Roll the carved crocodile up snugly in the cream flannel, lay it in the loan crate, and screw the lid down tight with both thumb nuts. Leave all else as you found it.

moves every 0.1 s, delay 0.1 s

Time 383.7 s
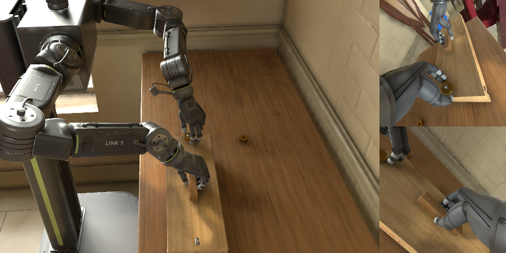C538 R500696440499600502599500516016t513524604i518554605m503553604r489552603l477552591e412626408 L498695487500600500446500584036t513484604i520436605m505435605r492466555l482467549e479646582

hold
hold
hold
Lt500494500i500506500m500505500
Lt500488500i500511500m500511500
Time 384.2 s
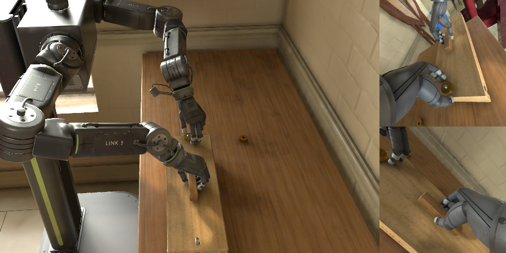C538 R500696440499600502599500516016t513524604i518554605m503553604r489552603l477552591e412626408 L498695487500600500446500584040t513487604i520435605m505434605r492466556l482467550e479646582

Lt500488500i500512500m500512500
Lt500496500i500502500m500502500r500500499l500500499
Lt501490497i499504498m500502498r500500498l501500498
Lt502481494i499508497m500506497r500500497
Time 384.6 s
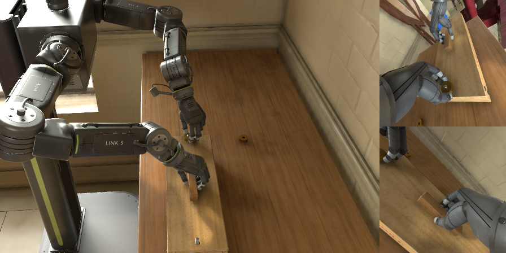C538 R500696440499600502599500516016t513524604i518554605m503553604r489552603l477552591e412626408 L498695487500600500446500584025t513479605i520442605m505442605r492466555l482467550e479646582

L499499500t502478492i499511496m500509496l501500498
Li499511497m500507498r500500498l501500498
Lt502478493i498513497m499508498r500500498
Li498512497r500500498l500500498
Lt502477492r500500498l500500498
Lm500507497r500500498l500500498
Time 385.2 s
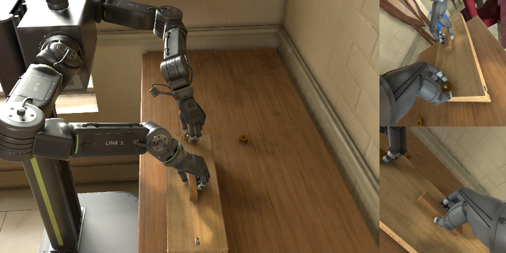C538 R500696440499600502599500516016t513524604i518554605m503553604r489552603l477552591e412626408 L498695487500600500446500584021t513478604i519443605m504446604r492467550l482467545e479646582

hold
Ri499483493m500495499r500495498 Lr500500498l500499498
hold
L498499500500501499500
L498500500500502499500t502477492r500499499l500499499
Rt500523492i499484494r501496499 L497500500500503500500
L497500500500504500500
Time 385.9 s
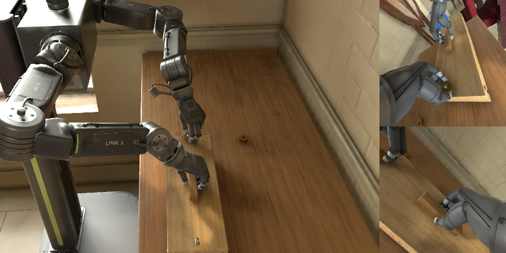C538 R500696440499600502599500516016t513524604i518553605m503553605r489551602l477552591e412626408 L498695487501600500446500584021t513478604i519443605m505445604r492466548l482466543e479646582

L497500500500505500500
L497500500500506500500t501477492r499499499
Rm501497499 L497500500500507500500
Rt500523492 L497500499499507500500
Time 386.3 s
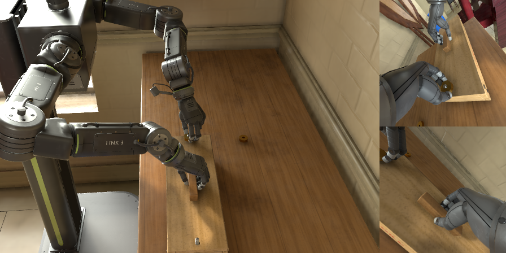C538 R500696440499600502599500516016t513524605i517553605m503553605r489551603l477552591e412626408 L498695487501600500451500587021t513478604i519443605m504445604r492465547l482465543e479646582

L497500499499507500500
L497500499500507500500
L497500499500506501500
L496500499500505500500
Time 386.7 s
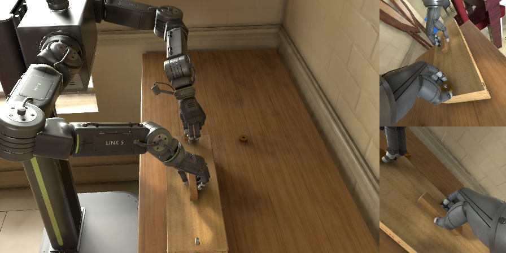C538 R500696440499600502599500516017t513524605i517553605m504553605r489551603l477552591e412626408 L498695487501600500457500590021t514478604i519442605m504446604r491465547l482465543e479646583

Lt498477492i499513496m501506498r500499500
L496500499500503500500
L496500499500503500500
L496500499500503501500
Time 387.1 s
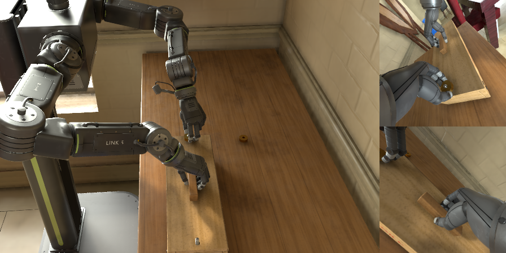C538 R500696440499600502599500516017t513524605i517553605m504553605r489551603l477552591e412626408 L498695487501600500459500591021t514478604i519442605m504446604r491464547l482465543e479646583

L496500499500504500500
Lt496477492
L496500499500504500500
hold
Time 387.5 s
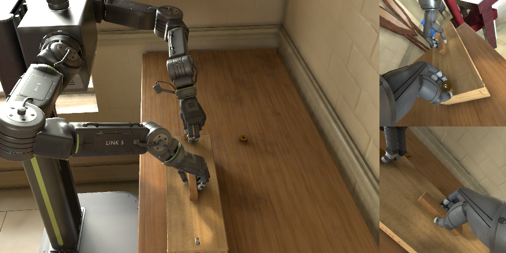C538 R500696440499600502599500516017t513524605i517553605m504553605r489551603l477552591e412626408 L498695487501600500462500592021t514478604i519442605m504446604r491464547l482465543e479646583

L496500499499503501500
L496500499499503501500
L496500499500503500500
L496500499500504500500e500497498
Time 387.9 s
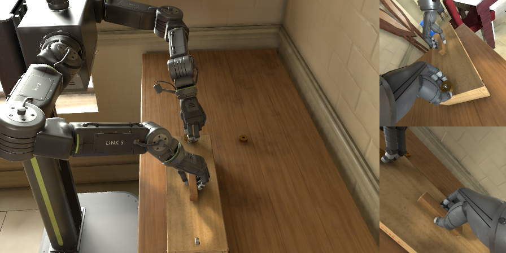C538 R500696440499600502599500516017t513524605i517553605m504553605r489551603l477552591e412626408 L498695487500600500464500593022t514478604i519442605m504446604r491464547l482465543e479647583

Lt495478492
L496501499
L496501499500503500500
L496501499500504500500
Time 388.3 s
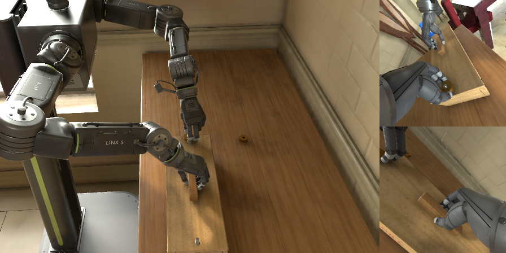C538 R500696440499600502599501516017t513524605i517553605m504553605r489551603l477552591e412625408 L498695487501600500466500594022t514478604i519442605m504446604r491464547l482465543e479646583

hold
L497501499500504501500
Lt494477492
L497501498500503501500
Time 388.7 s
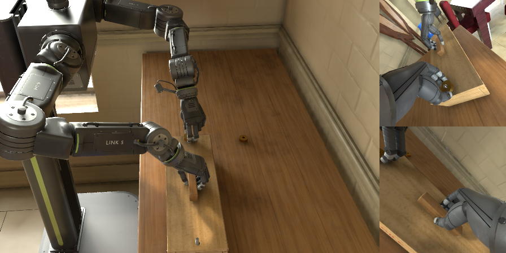C538 R500696440499600502599501516017t513524605i517553605m504553605r489551603l477552591e412625408 L498695487501600500468500595022t514478604i519442605m504446604r491464547l482465543e479646583

L496500499500503500500
L497500499500504500500
L497500499500505500500
L497500499500506500500
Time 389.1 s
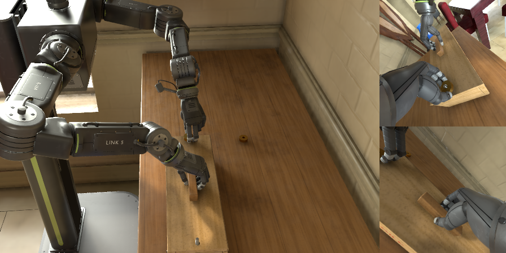C538 R500696440499600502599501516017t513524605i517553605m504553605r489551603l477552591e412625408 L498695487501600500471500596022t513479604i519443605m504446604r491464547l482465543e479646583

L497500499500506500500t493477492
hold
L497500499499504501500
Rt501523492i500485495m500496499 L499499501500500500500
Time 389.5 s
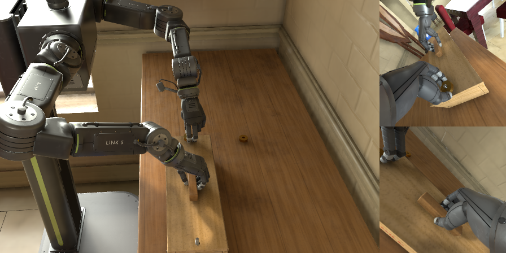C538 R500696440499600502599501516017t513524605i517553605m504553605r489551603l477552591e412625408 L498695487501600500475500597022t513479604i519443605m504446604r491464547l482465543e479646582

hold
hold
R498502501
hold
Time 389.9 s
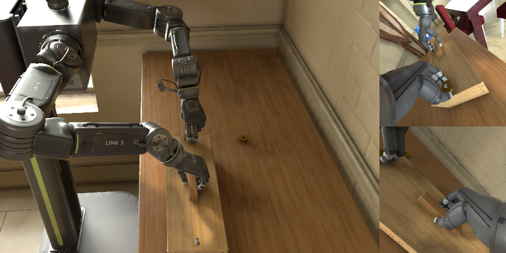C538 R500696440499600502599500516016t513524605i518553605m504553605r489551603l477552591e412625408 L498695487501600500473500596022t513478604i519443605m504446604r491464547l482465543e479646583

hold
Lt494472488i499515495m501508496
Rt500521493i499486495m500496498 Lt494471487i499516495m501509496
R498501501 L498499500500502500500
L498499500500503500500
L498499500500505500500
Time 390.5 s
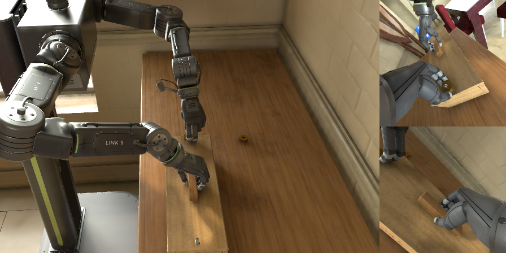C538 R500696440499600502599500516017t513524605i518553605m503553605r489551603l477552591e412625408 L498695487501600500475500597021t513478604i520443605m505445604r491464547l482465543e479646583

L498499500500506500500
Rt500522492
L498499500500504500500
L498499500500503500500t502475490i497519494m500510496
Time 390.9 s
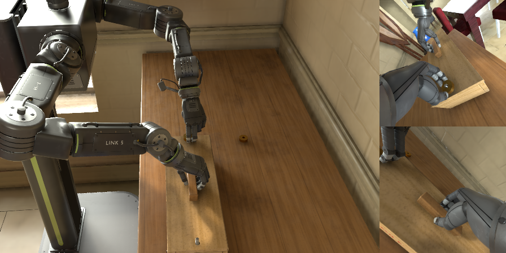C538 R500696440499600502599501516017t513523605i519553605m503553605r489551603l477552591e412625408 L498695487501600500478500598007t501466599i520444605m506449603r491464547l482465543e479646582

R499501501 L498499501500503500500t513481493i497517495m499510496
Rt500523492 Lt511492499i498516495
L498499504500502500500m499510496
L498500503500503500500t509495499i498515495m499510496
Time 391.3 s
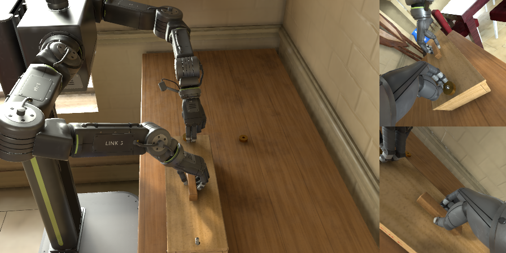C538 R500696440499600502599501516017t514523605i519553605m503553605r489551603l477552591e412625408 L498695486501600500481500598000t506454597i521447605m506450604r491464547l482465543e479646582

L497500503500504500500t508498501i497514496m499509497
L498501503500504501500t508503503i498511497m499507498
L498501503500504501500t508506504i499509498m500505499
L498502503500505500500t507509505i499507498m500503499
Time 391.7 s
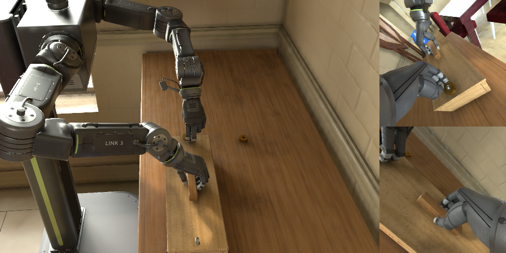C538 R500696440499600502599500516017t514523605i519553605m503553605r489551603l477552591e412625408 L498694486501600500485500599000t506455598i521447606m505450605r491464547l482465543e479647582

L497502503500505500500t507511505i499506498m500502499
L497502503501505500500t507512505r500500501l500500501
L497502503501505501500t507513505i499505498m500501499r500501502l500501502
L497502503501505501500t507513506i499505499r500501503l500501503
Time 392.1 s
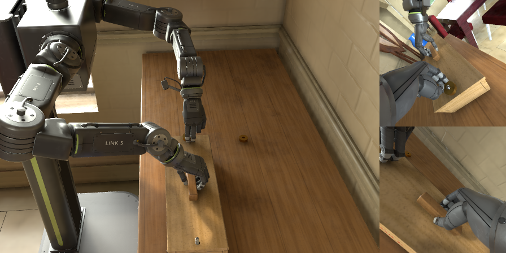C538 R500696440499600502599501516017t514523605i519553605m503553605r489551603l477552591e412625408 L498694486501600500490500600000t506456598i520447606m505449605r492465548l482465544e479647581

L497502503500505501500t507514506i499504499r500501503
L497502504500504500500m500501500r500501503l501501503
L497502504500504500500t507514506
L497502504500505500500r500500502
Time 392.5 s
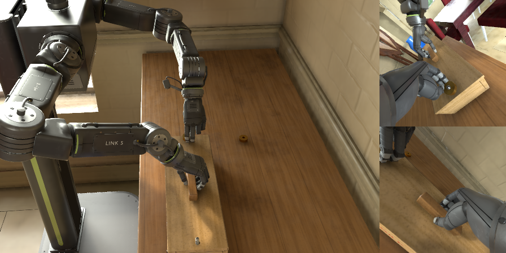C538 R500696440499600502599501516017t514523605i519553605m503553605r489551603l477552591e412625408 L498694486501600500495501600000t506457598i520446606m506449605r492466552l482467547e478648581

L497502504501505501500m500500499r500500502l500500501
L497502504501505501500t507515506l500500501
L497502504501505501500i500504499l500500501
L497502504500505500500m500501500r500500501
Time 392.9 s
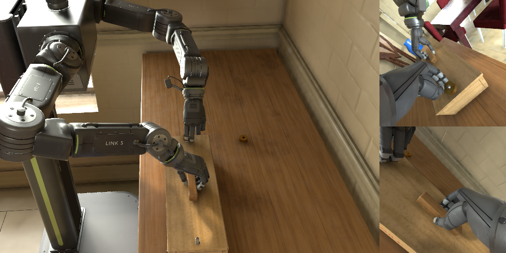C538 R500696440499600502599501516017t514523605i519553605m503553605r489551603l477552591e412625408 L498694486501600500501500600000t506457598i520446606m506448605r492466554l482467548e478648580

Rt499523492i498485494 L497502504500504500500t507514506
L497502504500504500500t507513506i499505499
L497502504501505500500
Lr500500499
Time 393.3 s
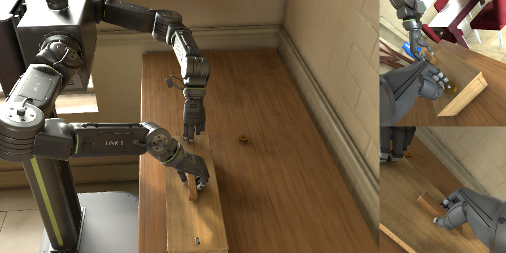C538 R500696440499600502599501517016t513523605i517553605m503553605r489551603l477552591e412625408 L498694486501600499506501600000t505457598i520446606m506449605r492466554l482467549e478649580

Rt499524491 Lt507514506
L498502504500501501500
hold
Lr500500501
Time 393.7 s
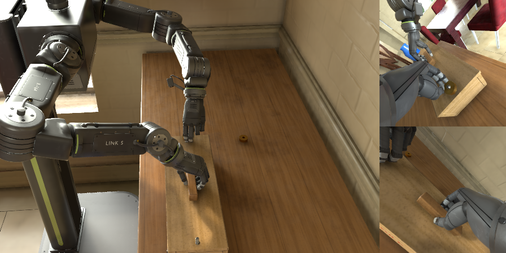C538 R499696440499600502599501517016t513523605i517553605m503553605r489551603l477552591e412625408 L498694486501600499508501600000t505458599i520446606m506449605r492466553l482467549e478649579

Li500504499
hold
L499501503
L500500502
L502497501l500500501
L503494501
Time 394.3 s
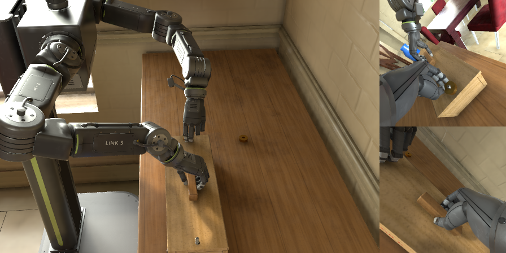C538 R499696440499600502599501517016t513523605i517553605m503553605r489551603l477552591e412625408 L498694486501600499508501600000t506459599i521446606m506449605r492466554l482467549e478649579

L503489502
L502486502
L501488502
Lt501502500r500500501
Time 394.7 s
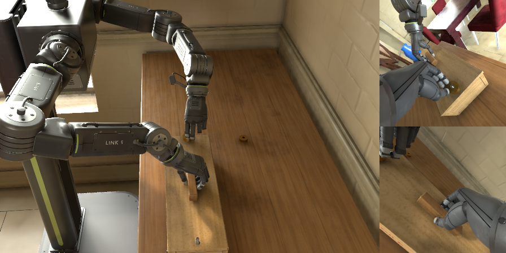C538 R499696440499600502599501517016t513523605i517553605m503553605r489551603l477552591e412625408 L499691486501600500508500600009t512471604i520450605m506449605r492466554l482467550e478647578

hold
L499500500
hold
hold
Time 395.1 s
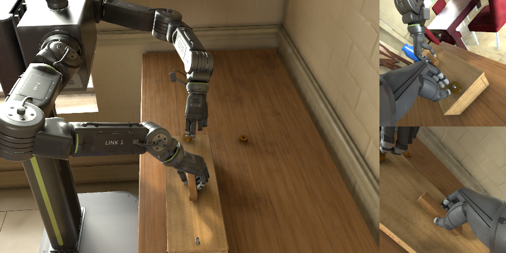C538 R499696440499600502599501517016t513523605i517553605m503553605r489551603l477552591e412625408 L500690486501600500508500600010t513472604i520450605m506449605r492466555l482467550e478647578

hold
L499500501
R500502500t499515496i500491497m500498500r500497499 L499498502500499500500t500505500i500495500m500495500
Rt500503500i500498500m500499500r500499500 L498494506500497500500t500510500i500489500m500490500
Rt500499500i500501500m500501500r500501500l500501500 L497489509500494500500t500515500i500484500m500485500
R499502500t500499500i500502500m500502500r500502500l500502500 L497484512500492500500t500517500i500483500m500483500
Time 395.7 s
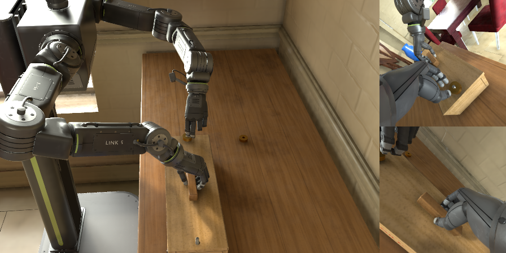C538 R500696440499600502599500517018t513522605i517553605m503553605r489551603l477552591e413626408 L499689487501600500506500600023t512478604i520443605m506442605r492466555l482467550e479646580

Rt500499500i500502500m500503500r500503500l500503500 L497482515500490501500t500516500i500485500m500484500
R499500501t499498500i500503500m500503500r500503500l500503500 L497481517500489501500
R499497501t499492499i500507500m500507500r500508500l500510500 L498482519500488501500
R501489500t499485499i500513500m500512500r501512500l499515501 L499483521500488500500
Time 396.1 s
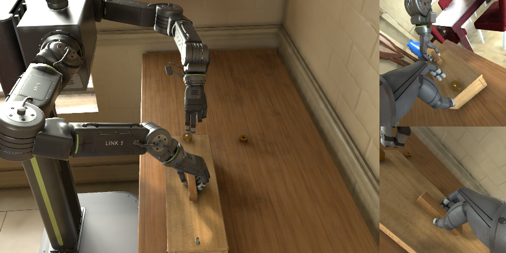C538 R500696440499600502599501516023t513521605i517556605m503556605r489554603l478555591e412625408 L499684491500600500495500600058t512496604i520425606m506425605r492466555l482467550e480643587

R502481500t499484499i500513500m500513500r500516499l500515500 L500486523500487500500
R503476501t500492500r500510499l500509500 L501489525500487500500
R505476502t500499500r500506499 L502492528500486500500
R507481503r500502500l500502500 L502493529500485500500e498490528
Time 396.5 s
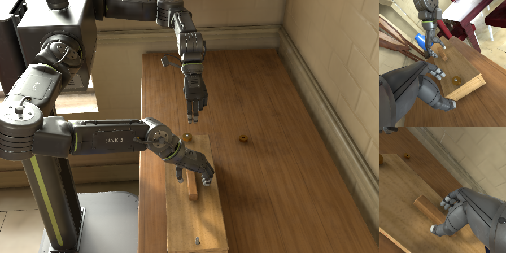C538 R501691440499600502599501516051t512506604i517570605m503569605r489570602l477572592e412624408 L499679498500600500481501598060t512497604i520425606m506424605r492466555l482467550e480640595

R512486505 L502492531500484500500
R517491508500501500500 L503492532500484500500
R523494513499501500500 L503493533500484501500
R528494518499502500500 L504494535500484501500
